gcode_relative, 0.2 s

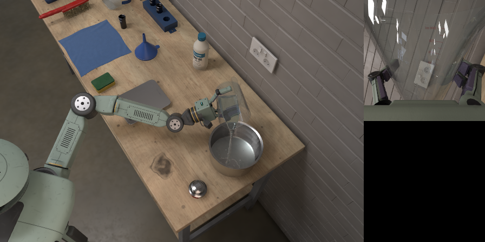R 687 -615 1120, 42 -85 32, -5 -37 -93, 111. Camera -87 -581 2198, 51 11 -86, 21 -98 -1

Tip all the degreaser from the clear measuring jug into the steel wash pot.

G91 G1 X-2.5 Y-0.9 Z1.3 A0.3 B-1.5 C0.1 S97.2
